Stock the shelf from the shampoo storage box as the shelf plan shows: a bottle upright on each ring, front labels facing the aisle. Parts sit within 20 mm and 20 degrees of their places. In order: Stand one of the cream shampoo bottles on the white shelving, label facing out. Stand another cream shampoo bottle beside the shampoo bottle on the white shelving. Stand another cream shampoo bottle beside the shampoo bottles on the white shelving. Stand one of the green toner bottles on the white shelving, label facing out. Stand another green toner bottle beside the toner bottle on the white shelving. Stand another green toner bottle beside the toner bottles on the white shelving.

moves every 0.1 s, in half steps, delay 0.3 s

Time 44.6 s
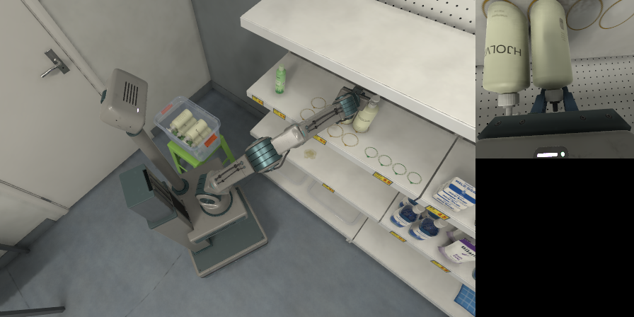C561 R607712432552550569421499561028e502677345

hold
R500498500504502497500
R500496498511504492500
R499494496520508485500
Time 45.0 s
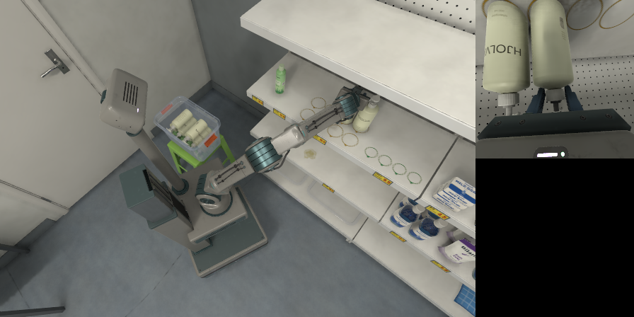C561 R607712432552550569421499561039e502677345

R499492492527512478500
R499490492530518471507
R498486488532524469500
R500486488526532472500
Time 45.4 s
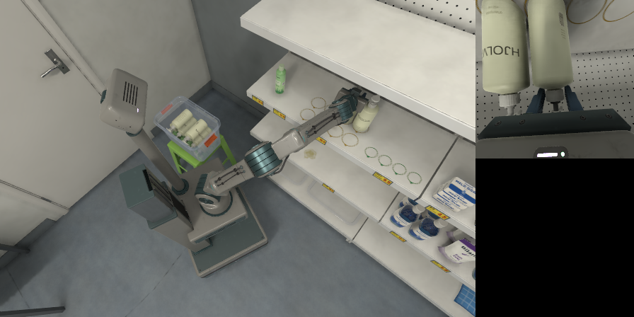C561 R608711432558539571423499564039e502677341

R502490490515542481500
R503496495507548491500e470460567
R503498493501554496500
R506500487500556500500e471468589
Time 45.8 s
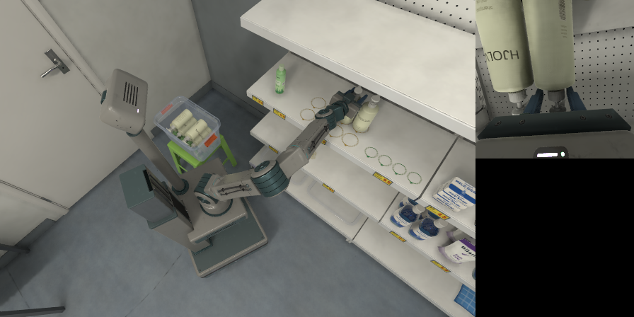C561 R608709429577513563437500577046e506683327

R504498489500556500500
R504500487500556500500
R502500490500556500500
R501498492500554500500
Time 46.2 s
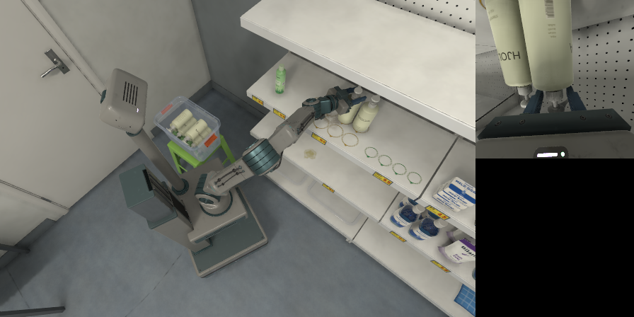C561 R608708428594510531469500595046e500676343

R501498492500550500500
R499498492498542500500
R497498494500532500500
R497500496500522500500
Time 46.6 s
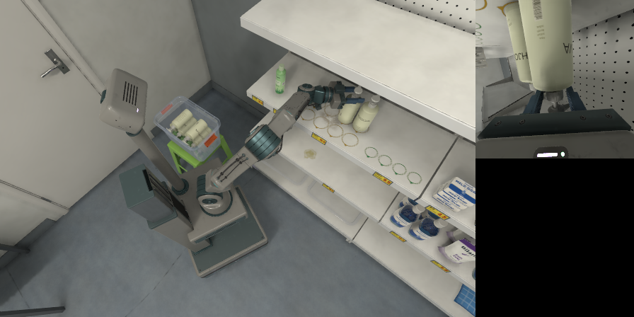C561 R609709426599510494506500600046e502678357

hold
R500500500500502500460
R502498500500500500460
R500498500500500500469
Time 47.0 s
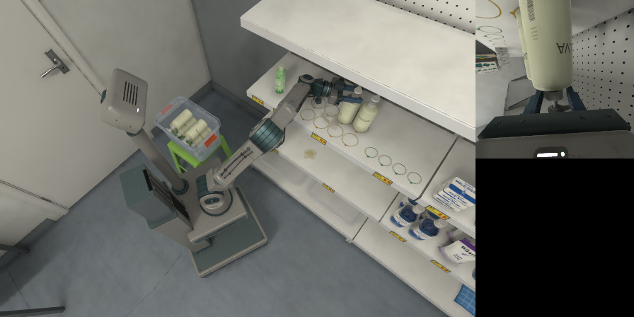C561 R608709425596510474526500597046e506683367

hold
R500496500500496500500
R502492502500486500500e496490474
R503488504500474500500
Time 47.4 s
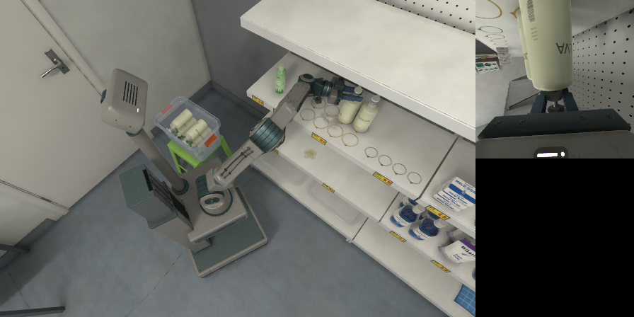C561 R608709425596511474526500597028e506683368

R501490506502462500500
R497492509500454500500
R497498509500452500500
R497498509500452500500
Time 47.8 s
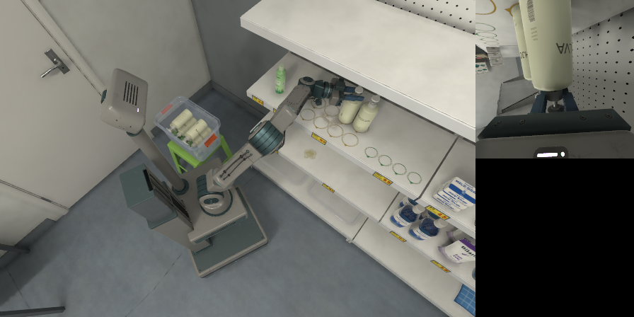C561 R609707426599511490510500600028e503679361

R498496510500450500500e486488437
R495496509500450500500e497498432
R495498509500450500500
R496498511500450500500
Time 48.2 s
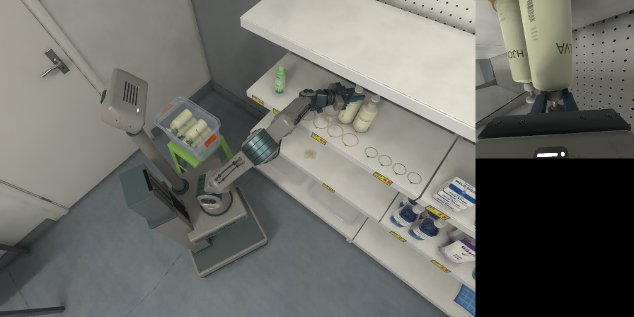C561 R609708428598511519481500598028e499675352

R493496509500450500500
R493496507502450500500
R493494505502452498500
R497494505502460498500
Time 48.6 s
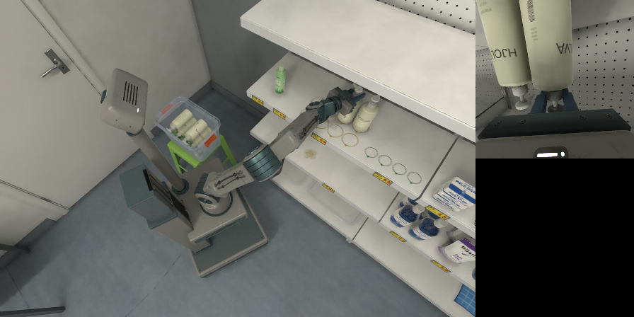C561 R608708430585511551448500586028e501677338

R496492503502468498500
R496494503502478498500
hold
hold
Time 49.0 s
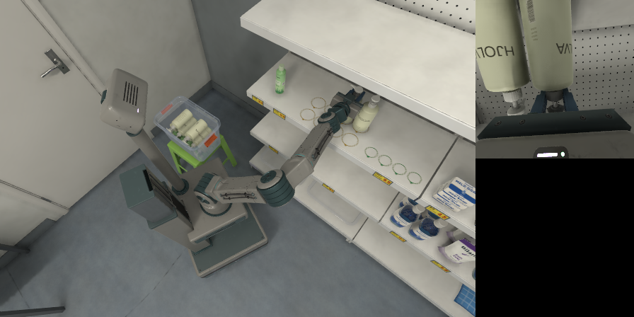C561 R607708431566511574425500566028e510689321

R498494502500500500500
R500496500
hold
hold
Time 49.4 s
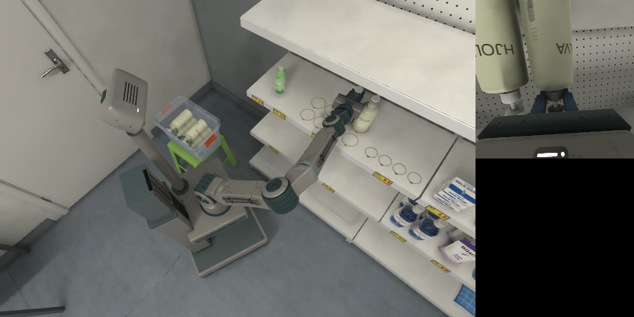C561 R606708431561510579421500561028e514696317

R498498500500494500500
R496498503500486502500
R496500503500482502500
R496502503500482502500
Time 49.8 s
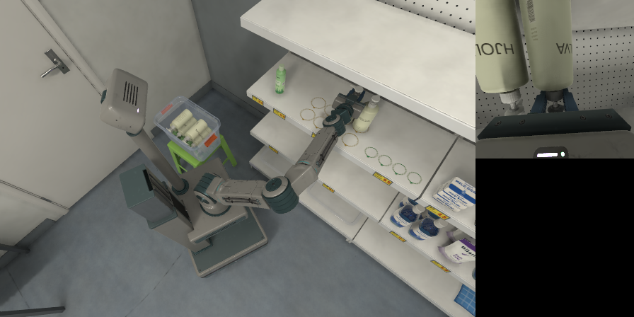C561 R606707431560511579420500561028e514695318

R496502503500486500500
R498504500
hold
R498500500500500500518
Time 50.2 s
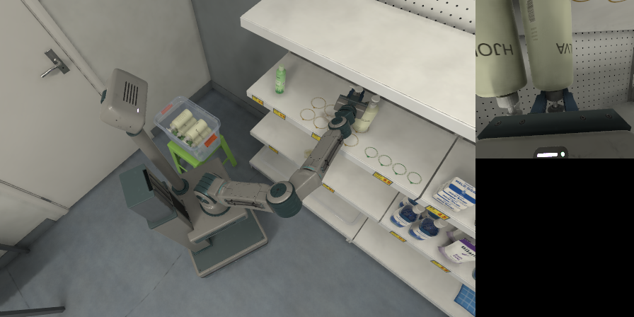C561 R606708431550512586414499551028e517701316

hold
hold
R502504500500506500500
R502502500500516500500
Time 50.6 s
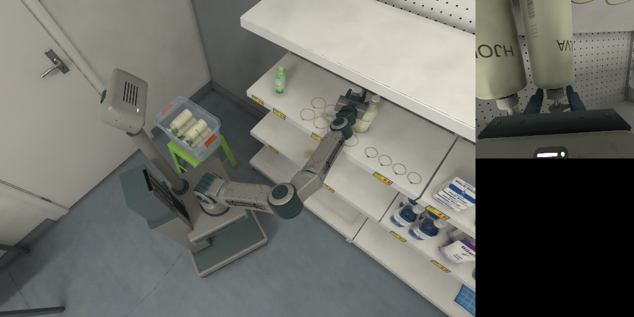C561 R606708431549511586413499549046e519703315

R504502497500528500500
R505500495500538500500
R507502495500546500500
R507502493500550498500e438410583
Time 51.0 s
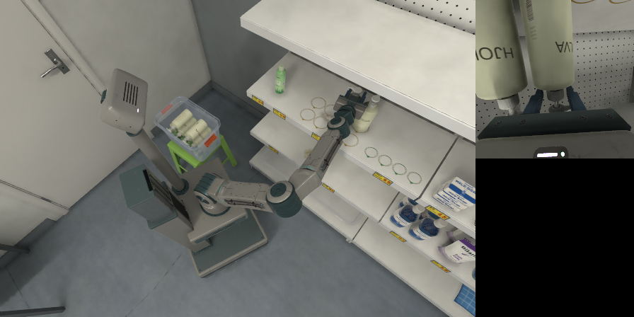C561 R606709431555511583417499555046e517701316

R507502491500554498500e438418597
R506500487498554500500e443432602
R504496487498554500500
R504498487500554500500
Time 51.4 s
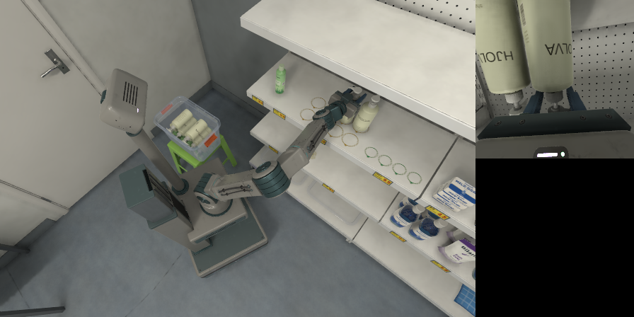C561 R607709430578510562438500579046e507685327

R504500489500552500500
R503502491498548500500
R499500492498540500500
R499502494498530500500
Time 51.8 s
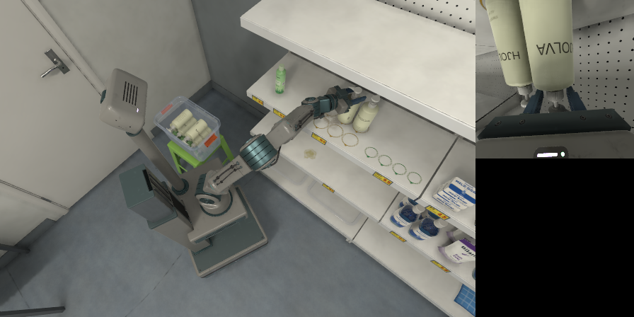C561 R608708428595510529471499596046e498674346

R499502496500518500500
R500502500500508502460
R500498500500502500460
R500498500500500500460
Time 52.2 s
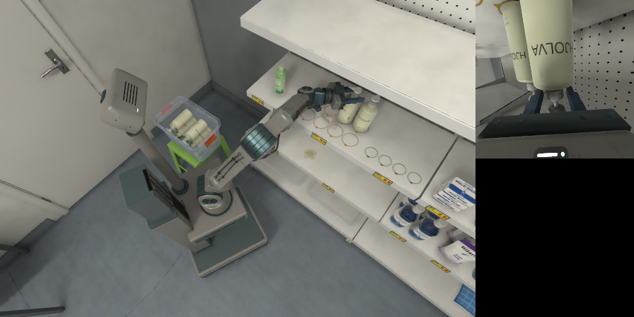C561 R608709427599510505495500600046e499675357

R500500500500500500490
R500500500500500500490
R500498502500494500490e502500488
R501492504500482500500
R501490504502470500500
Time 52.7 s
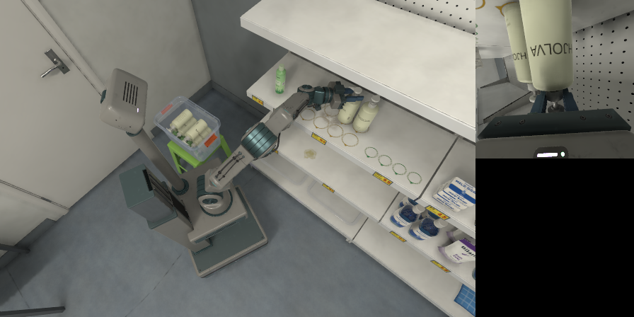C561 R608709427599511503497500600028e499676358

R499490506502460500500
R497494509500454500500
R497496509500450500500
R493496509500448500500e522520418
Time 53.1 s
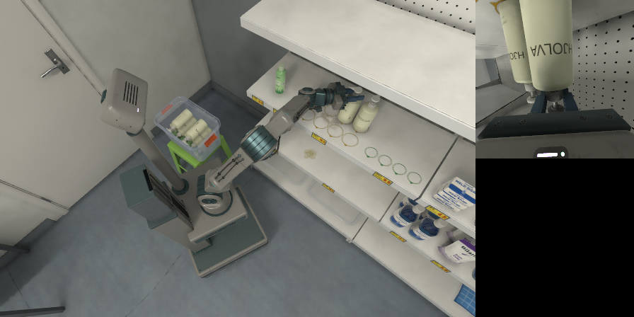C561 R609708427599510514486500599028e498675354

R493498509500448500500
R493496507500450498500
R493494507502450498500
R493492505502450498500
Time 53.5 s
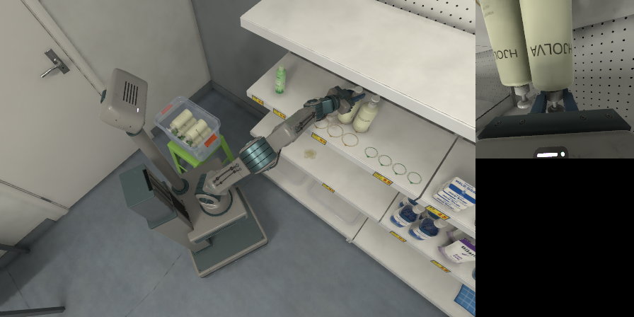C561 R608708430588511545454500589028e499675341

R494492503502452498500
R496492503502460498500
R496494501502468500500
R496494501500480500500
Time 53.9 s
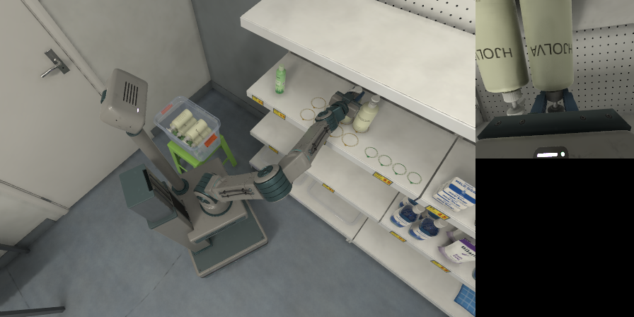C561 R606708431565511575424500565028e513694319

hold
hold
R498498500502500500500
R500498500
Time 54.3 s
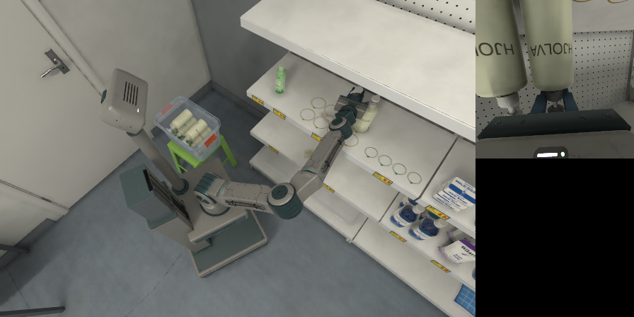C561 R606708431550511586413500550028e518703315

hold
hold
R500500500500504500500
R502502502500506500500
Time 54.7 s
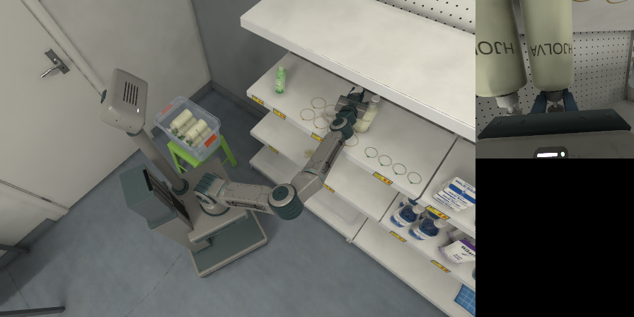C561 R606708431549511587413500549028e519704314

R500504502
R500506502500502500500
hold
R498498500500500500515
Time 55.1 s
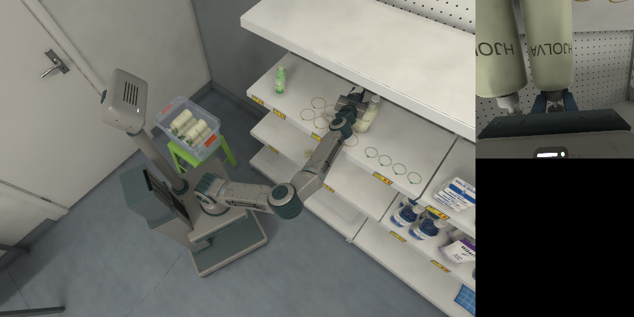C561 R606708432551511585414500551028e518703315

R498498500500500500513
hold
hold
R499502496
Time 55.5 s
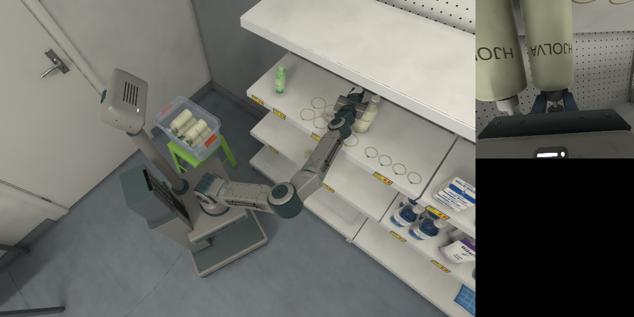C561 R606709432551511585414500552033e518703315

R486498476
R470494450
R456490426
R447490419498500500500
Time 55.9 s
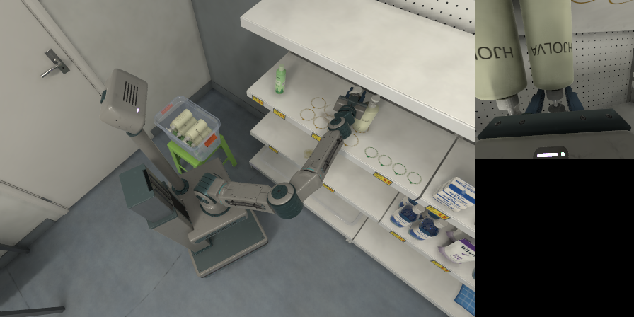C561 R605709430552511585414500552041e517703314

R427498433494498501500
R404506458488494504500
R384520496479482505500
R369528527471468507500
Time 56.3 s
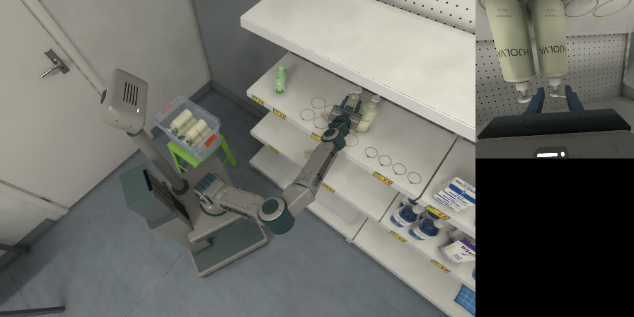C561 R596707417552511585415500552041e510701303

R363534544465458508500
R362534548462454506500e469456525
R362534548462454502500
R361534546464454500500
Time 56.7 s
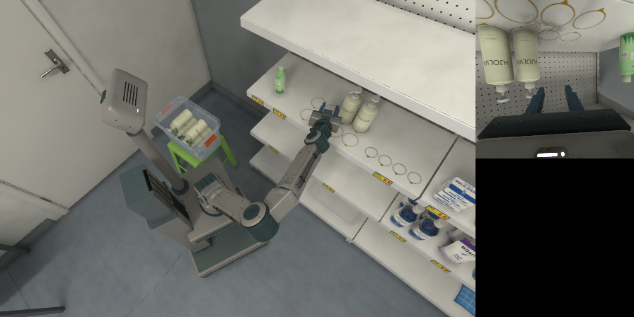C561 R572711417538526589408504539041e496692296

R363534542465454497500
R362536540467452495500
R364538537469452493500
R366540535472450490500
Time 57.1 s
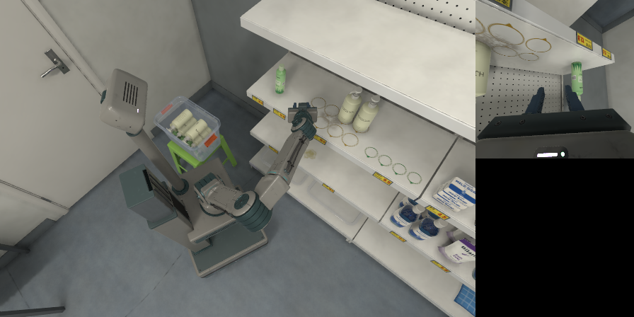C561 R545718426510549586401509507041e491684302

R367542531476448490500
R367544527478446491500
R370546524480446491500
R372548522482446489500
